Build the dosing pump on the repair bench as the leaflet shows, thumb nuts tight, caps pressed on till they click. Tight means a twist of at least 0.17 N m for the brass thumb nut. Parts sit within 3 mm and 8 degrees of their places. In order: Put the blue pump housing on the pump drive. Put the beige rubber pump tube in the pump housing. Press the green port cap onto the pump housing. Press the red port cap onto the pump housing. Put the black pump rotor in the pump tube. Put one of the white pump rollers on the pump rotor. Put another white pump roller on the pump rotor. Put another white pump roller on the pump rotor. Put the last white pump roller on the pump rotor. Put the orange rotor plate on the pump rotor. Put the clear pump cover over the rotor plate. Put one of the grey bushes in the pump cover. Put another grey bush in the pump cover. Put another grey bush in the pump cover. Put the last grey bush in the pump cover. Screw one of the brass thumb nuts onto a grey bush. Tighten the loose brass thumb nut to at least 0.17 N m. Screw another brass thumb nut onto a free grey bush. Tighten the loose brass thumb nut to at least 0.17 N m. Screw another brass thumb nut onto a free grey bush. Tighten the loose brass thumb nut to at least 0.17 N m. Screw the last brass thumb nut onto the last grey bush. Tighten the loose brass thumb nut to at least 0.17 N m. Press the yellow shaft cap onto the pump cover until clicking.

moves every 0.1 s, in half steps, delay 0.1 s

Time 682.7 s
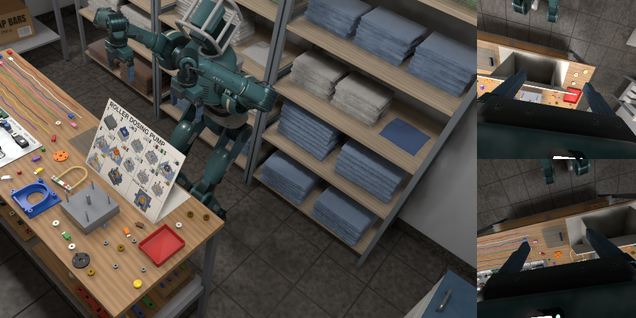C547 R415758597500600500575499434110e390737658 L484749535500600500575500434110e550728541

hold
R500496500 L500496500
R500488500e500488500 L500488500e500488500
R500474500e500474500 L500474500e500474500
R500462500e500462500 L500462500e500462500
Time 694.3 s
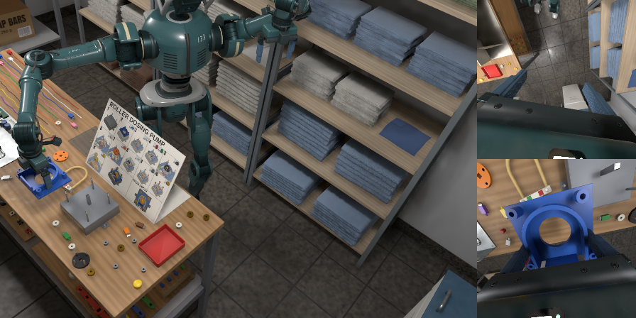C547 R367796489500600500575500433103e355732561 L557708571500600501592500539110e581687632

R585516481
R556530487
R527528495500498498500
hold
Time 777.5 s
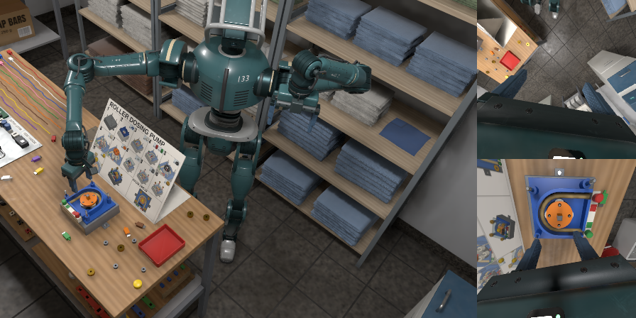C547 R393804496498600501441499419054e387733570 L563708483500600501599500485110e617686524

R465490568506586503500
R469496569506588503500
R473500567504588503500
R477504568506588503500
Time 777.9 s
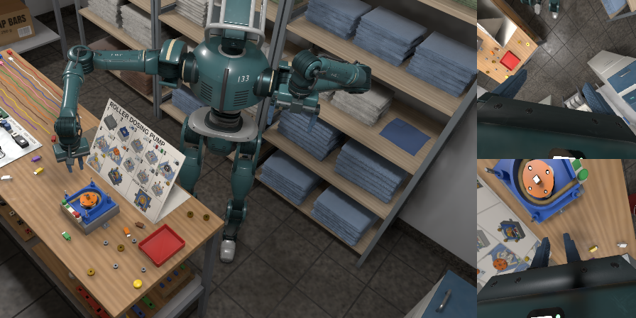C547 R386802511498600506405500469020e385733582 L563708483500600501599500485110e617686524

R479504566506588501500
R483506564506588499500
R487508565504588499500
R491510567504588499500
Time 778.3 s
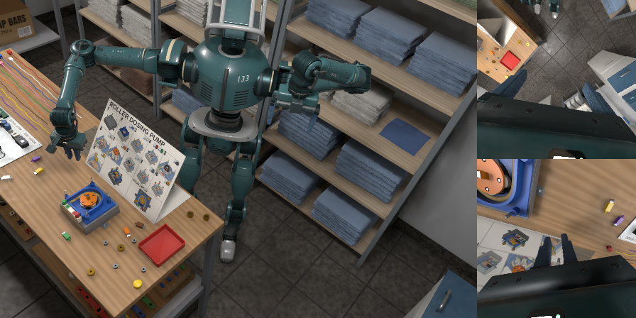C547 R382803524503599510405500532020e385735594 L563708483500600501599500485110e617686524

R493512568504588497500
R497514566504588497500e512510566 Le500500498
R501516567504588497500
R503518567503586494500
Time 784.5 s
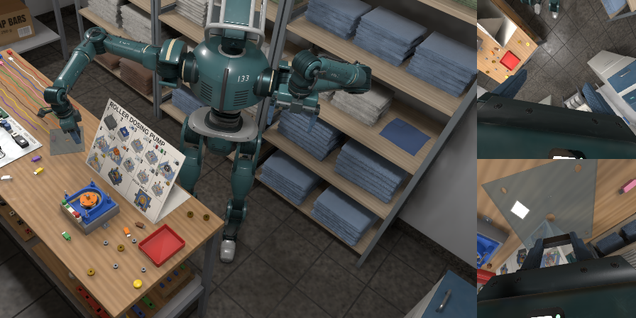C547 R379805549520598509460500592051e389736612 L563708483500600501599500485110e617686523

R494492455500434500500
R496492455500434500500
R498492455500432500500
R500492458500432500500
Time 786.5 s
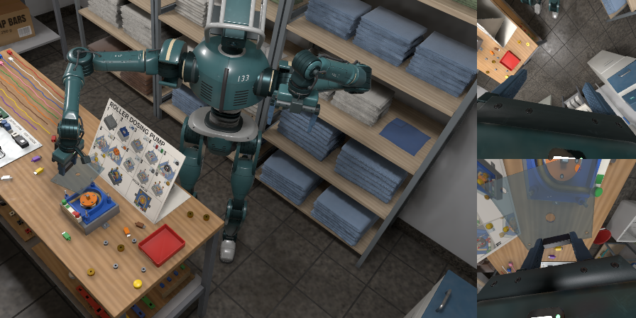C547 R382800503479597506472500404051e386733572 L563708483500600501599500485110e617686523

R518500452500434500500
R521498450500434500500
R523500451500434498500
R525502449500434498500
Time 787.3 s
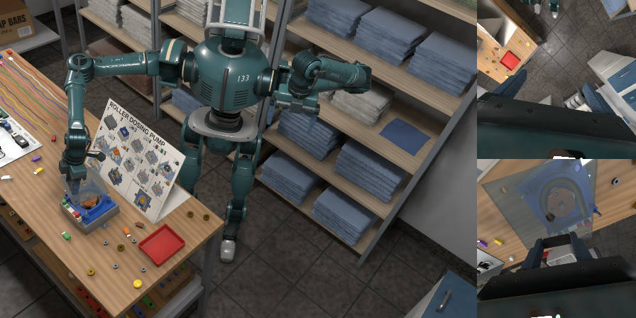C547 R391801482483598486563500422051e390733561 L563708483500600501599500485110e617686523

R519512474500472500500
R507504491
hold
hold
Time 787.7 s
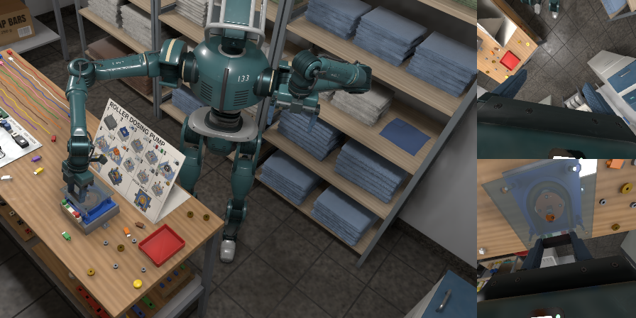C547 R395803477485598484575500434051e391733558 L563708483500600501599500485110e617686523

hold
R498502502
R497506504
R497510504
R500510502
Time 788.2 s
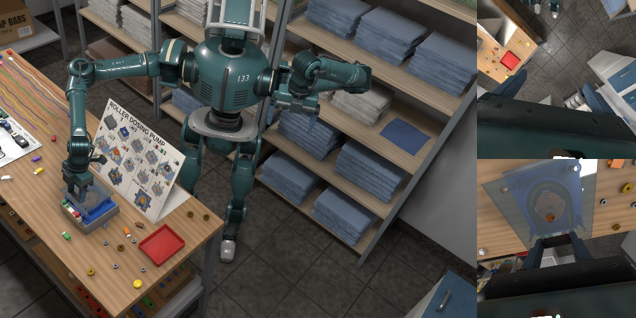C547 R394804478485598484575500433051e390734558 L563708483500600501599500485110e617686523

R500510500
R500512500
R500512500
R500510500
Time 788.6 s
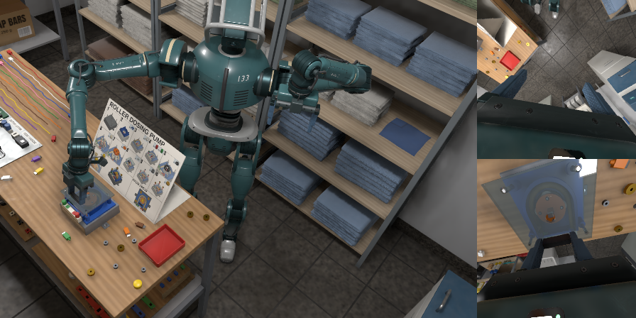C547 R394807478485598484575500433051e391734558 L563708483500600501599500485110e617686523

R500510500
R500512500
R500512500
R500510500
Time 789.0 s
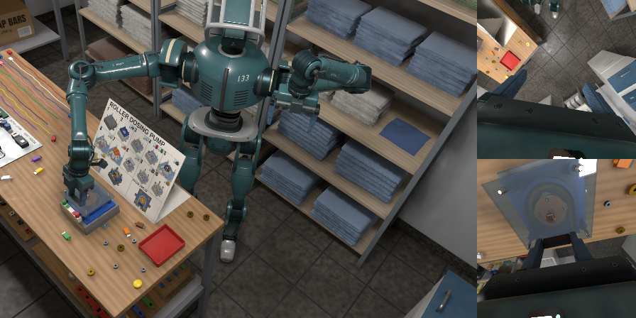C547 R394809478485598484575500433051e391735557 L563708483500600501599500485110e617686523

R502510500e501494496
R502510500e503498494
R500510500e500500498
R500512500
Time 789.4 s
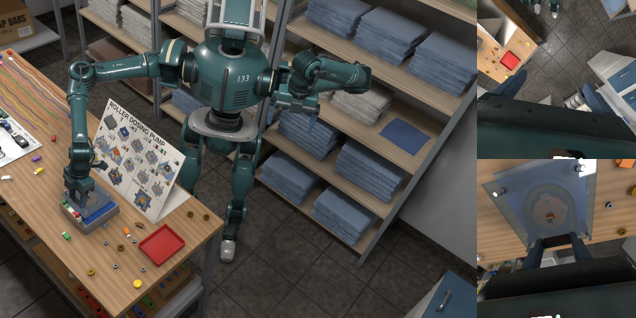C547 R394812478485598484575500433051e391735557 L563708483500600501599500485110e617686523

R500508500
hold
hold
R500502500500500500514
R500502500500500502509
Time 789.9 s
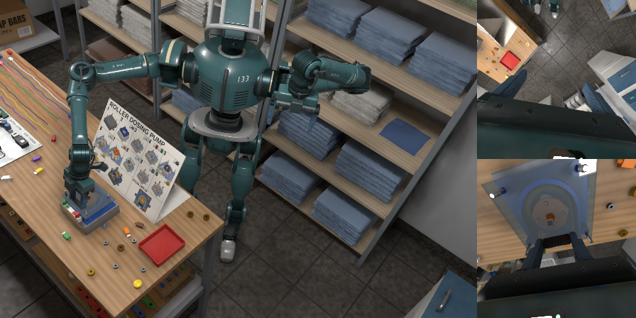C547 R394813478486598484575500433051e391735556 L563708483500600501599500485110e616687523

hold
hold
hold
hold
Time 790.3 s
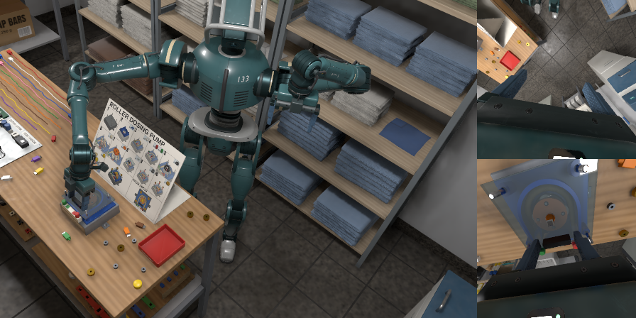C547 R395813478485597484575500433065e391735556 L563708483500600501599500485110e616687523

hold
hold
R497492504
R492466513
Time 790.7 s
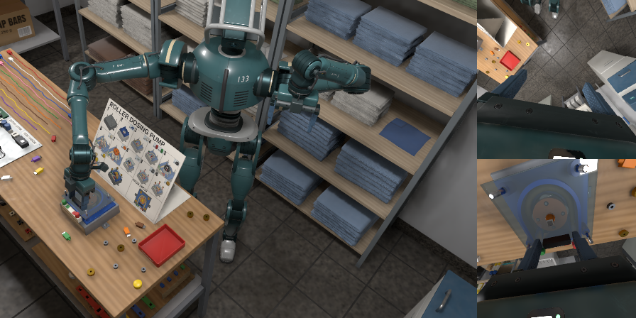C547 R394812478485597484575500433060e391735557 L563708483500600501599500485110e616687523

R484442526
R467436554
R451444582500500498472
R443460597
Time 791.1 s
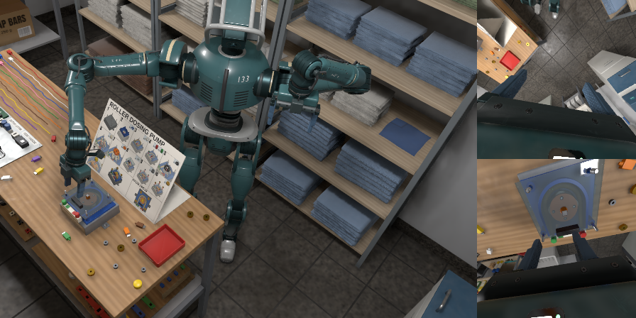C547 R388800489485597483575500433060e387732570 L563708483500600501599500485110e616687523

R440472601
R440482603
R440488605
R440496605
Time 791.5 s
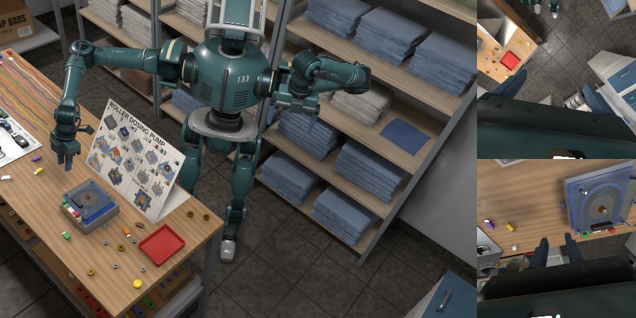C547 R376796510486597483575499434032e385734593 L563708483500600501599500485110e616687523

R438502605
R440506603
R445512596
R456520577
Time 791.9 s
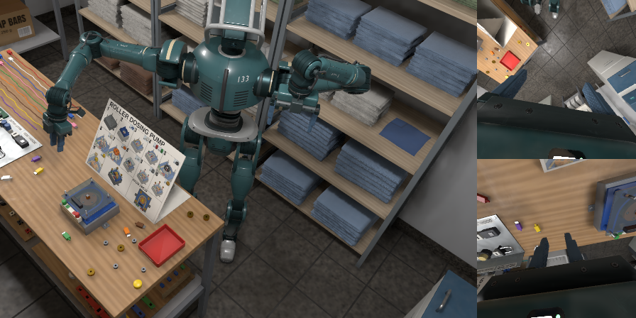C547 R364797532486598483575499434032e389737613 L563708483500600501599500485110e616687523

R467522554
R484516528502500502500
R495506509
hold
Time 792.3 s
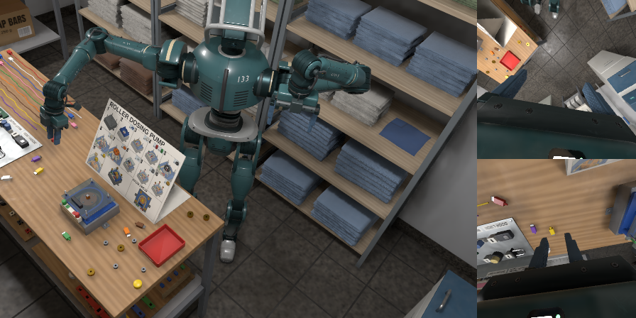C547 R360800539485597483575500434032e391737618 L563708483500600501599500485110e616687523

hold
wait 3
R500500498
hold
hold
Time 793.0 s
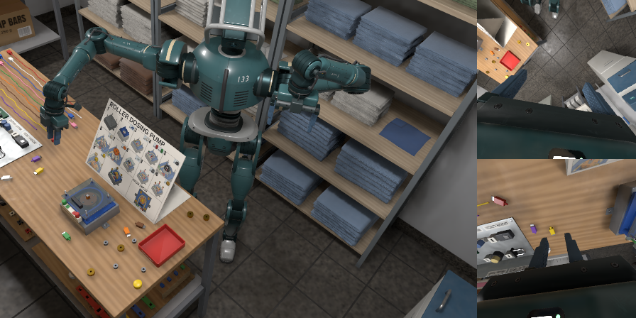C547 R360800539485597484575501434032e391737618 L563708483500600501599500485110e616687523

hold
B501500504
B502502514
B503503529
B504505543
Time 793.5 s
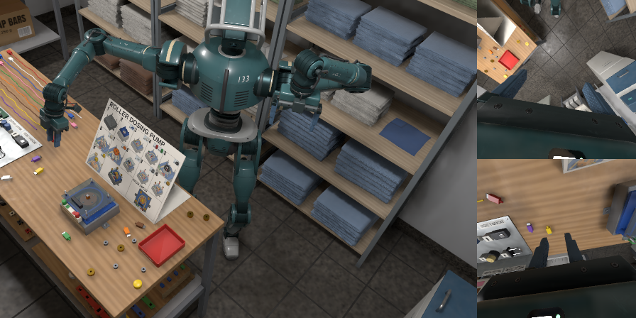C547 R362800532486597483577500437032e391737612 L568708484500600501599500489110e619687527

B506506555
B507507565
B508508572
B508508576
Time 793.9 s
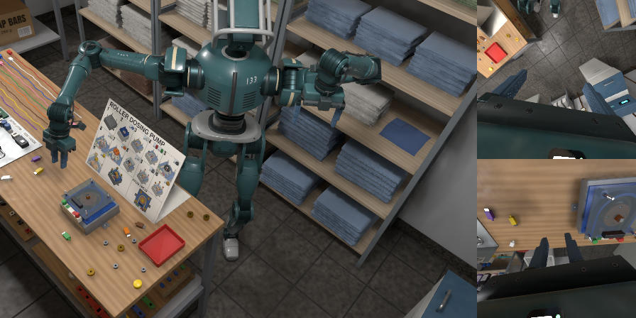C547 R378800501489597481588500452032e391737585 L589708491500600501600500507110e632687542

B509509577
B508508575
B508508570
B507507563
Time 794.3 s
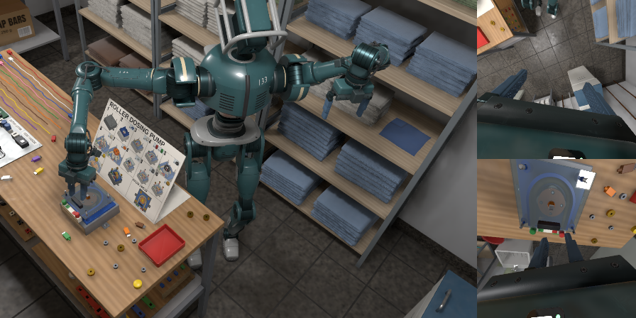C547 R404800468493598479596501472032e399737553 L612708504500600500596500529110e643687564

B506506553
B504504541
B503503526
B501501512
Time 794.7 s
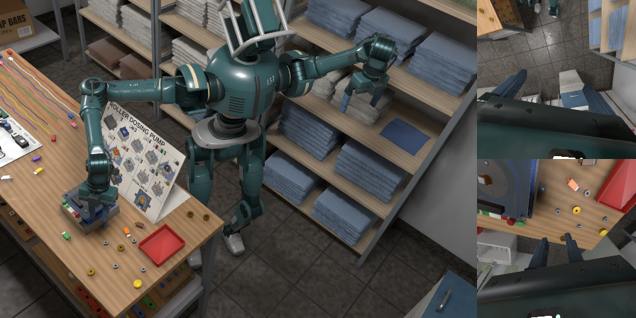C547 R422800452496598478599501484032e406737536 L624708514500600500591500540110e647687577

hold
hold
hold
hold
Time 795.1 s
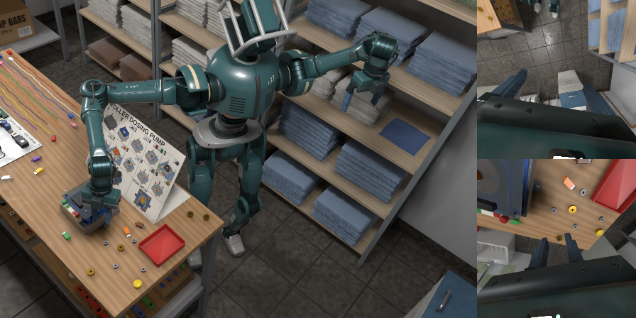C547 R422800452496597478599501484032e406737535 L624708515500600500591500541110e647687577

hold
hold
hold
R500516502504510499500
R498536502508524497500
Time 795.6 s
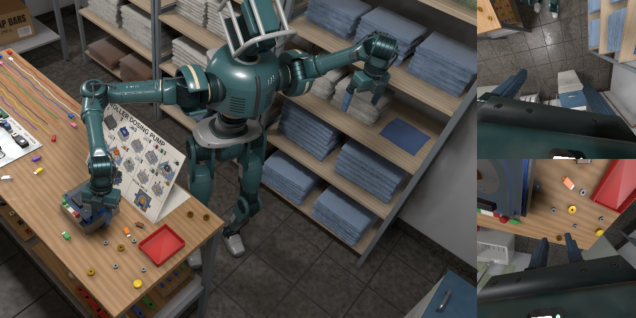C547 R423800452496598478599500484032e407737535 L624708515500600500591500541110e647687577

R498558502515536496500
R498572502517546494500
R498578502517550492500
R498576502517550492500
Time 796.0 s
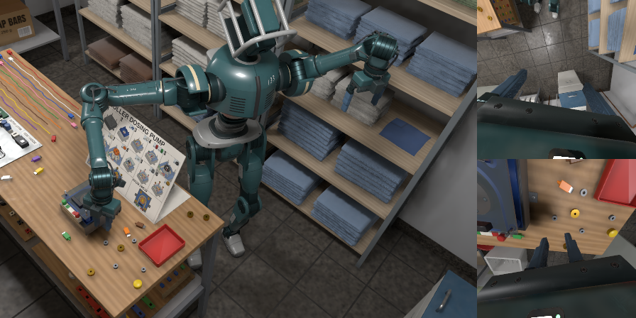C547 R422813452495599490590500457032e409736525 L624708515500600500591500541110e647687577

R500570502513542492500
R500562502509530493500
R500538502504516497500
hold
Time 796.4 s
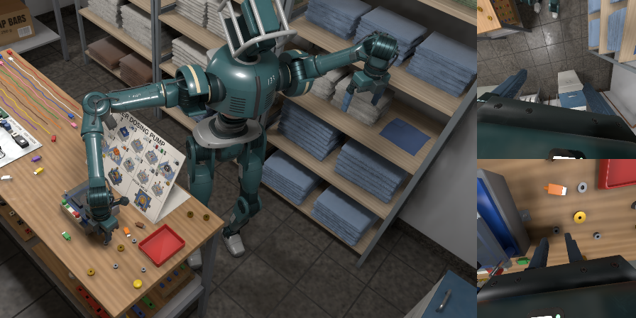C547 R422827453499600500576501435032e412736517 L624708515500600500591500541110e647687577

hold
R498498500
R498502500
R500518500
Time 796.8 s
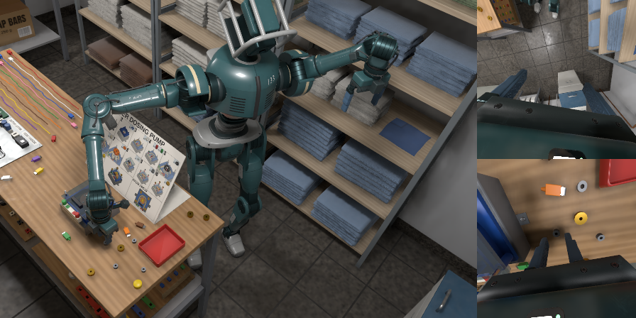C547 R422827452499600500575501434032e412736517 L624708515500600500591500541110e647687577

R500536502500500498500
R500540502
R500534500
R500520500
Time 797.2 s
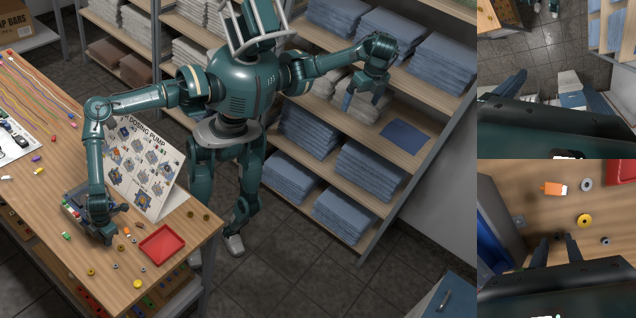C547 R422834453500600500575500434032e414737513 L624708515500600500591500541110e647687577

hold
hold
R500500500500500500475
hold
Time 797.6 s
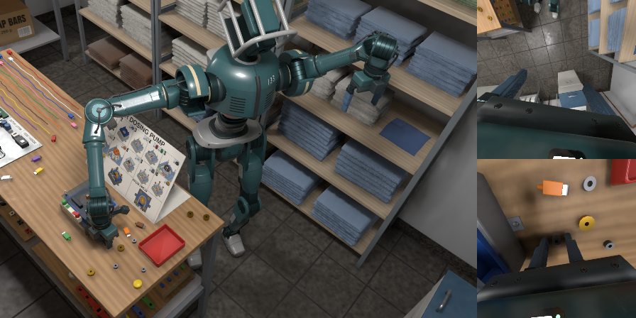C547 R422836453500600500575500434032e414737512 L624708515500600500591500541110e647687577

hold
hold
hold
hold
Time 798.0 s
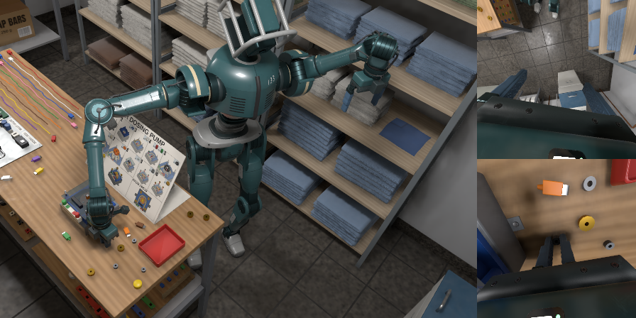C547 R422836453500600500575500434015e414737512 L624708515500600500591500541110e647687577

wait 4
R500500502
hold
hold
hold
R498470502
R493436505
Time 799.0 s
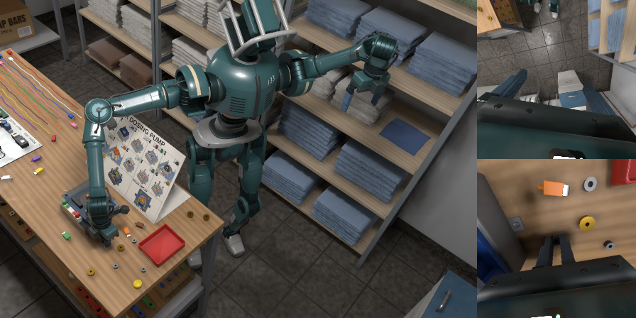C547 R422835453500600500575500434015e413737514 L624708515500600500591500541110e647687577

R484410512
R475402521e477498568
R464400528e478508572
R457404535e481508568
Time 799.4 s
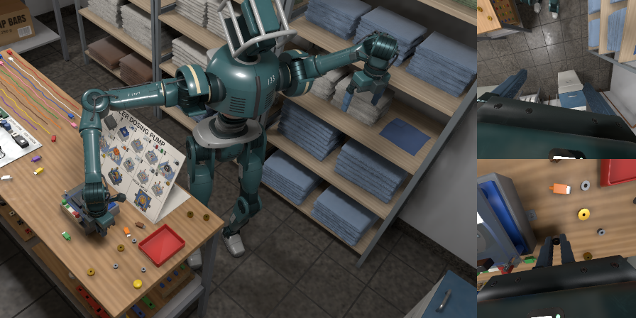C547 R418817456500600500575500434015e408736527 L624708515500600501591500541110e647687577

R448416544
R443436547
R455480536
R473522523
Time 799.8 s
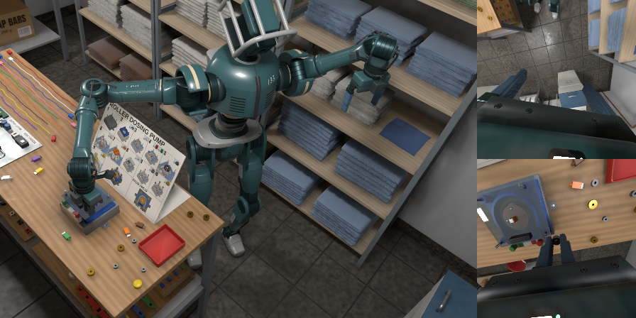C547 R407801465500600500575499434015e406737539 L624708515500600500591500541110e647687577

R489528511
hold
hold
R500500500
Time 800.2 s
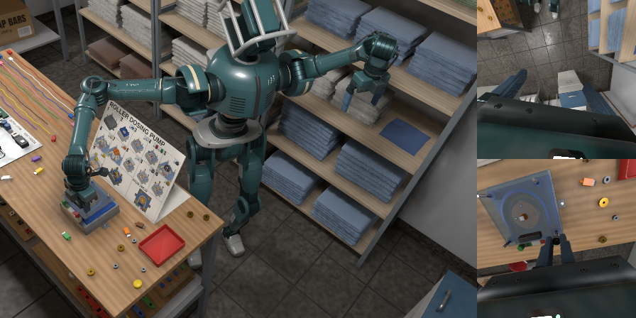C547 R405805467500600500575500434015e406737540 L624708515500600501591500541110e647687577

hold
R500504500
R502508500
R502512500
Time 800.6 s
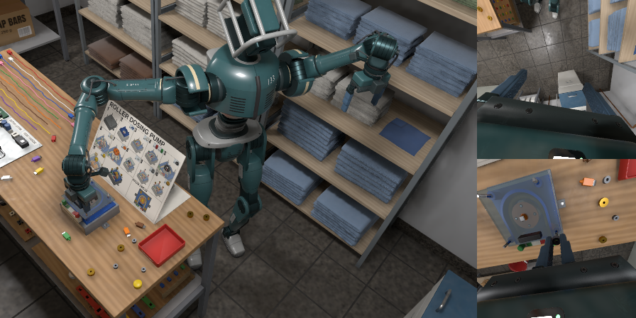C547 R405806467500600500575500434015e406737540 L624708515500600500591500541110e647687577

R502512500
R500512500
R500512500
R500512500
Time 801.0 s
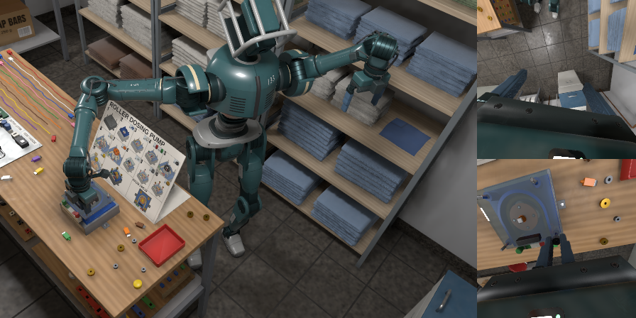C547 R405808467500600500575500434015e406736539 L624708515500600500591500541110e647687577

R500512500
R500512500
R500512500
R500512500e500506498
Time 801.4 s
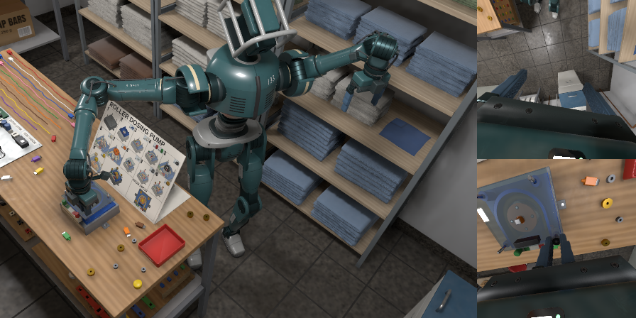C547 R405811467500600500575500434015e406736539 L624708515500600500591500541110e647687577

R500512500e500506498
R500500500e500498500
hold
hold
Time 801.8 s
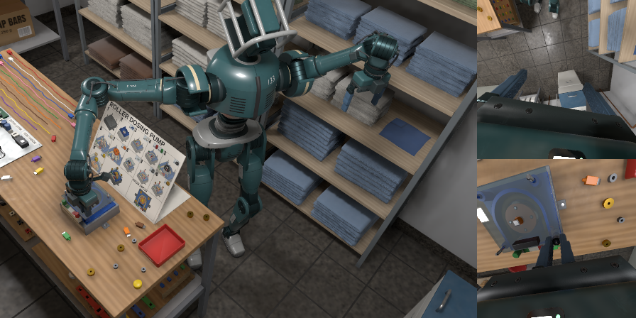C547 R405811467500600500575500434015e406736538 L624708515500600500591500541110e647687577

hold
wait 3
R500500500
R500502498
hold
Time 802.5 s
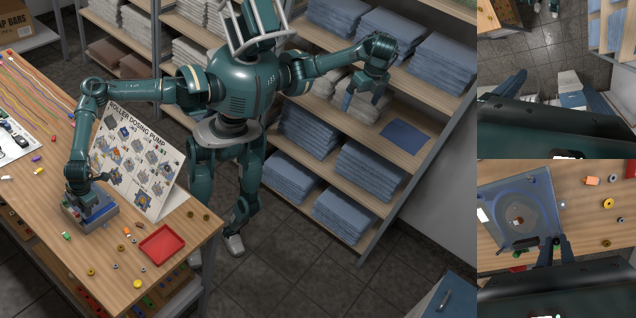C547 R405811467500600500575500434015e406736538 L624708515500600500591500541110e647687577

R502502498
hold
R504500503
hold
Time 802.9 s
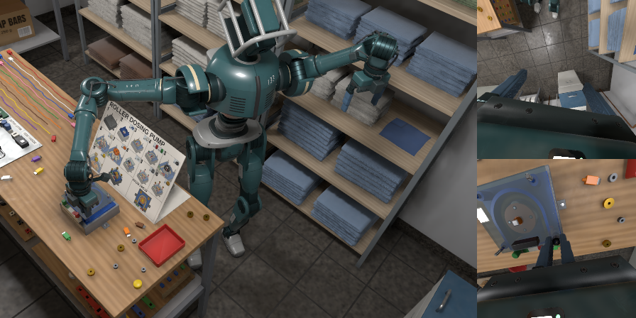C547 R405812467500600500575500434015e406736538 L624708515500600500591500541110e647687577

R501500504
R499500504
R498500502
R498500500
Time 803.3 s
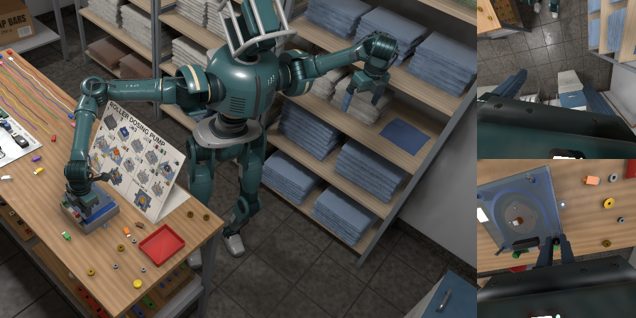C547 R405812467500600500575500434015e406736539 L624708515500600501591500541110e647687577

R500502498
R500506498
R500510500
R502510502
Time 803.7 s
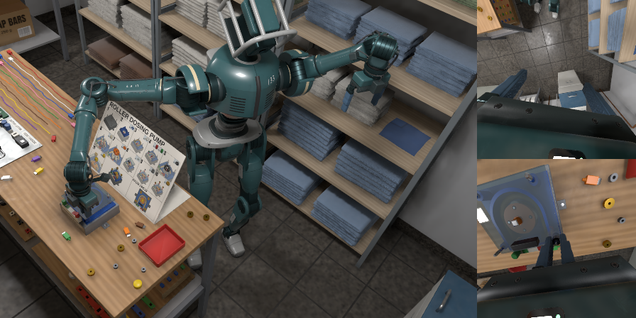C547 R405813467500600500575500434015e406736538 L624708515500600500591500541110e647687577

R502508502
hold
hold
hold
R500500500500500500514
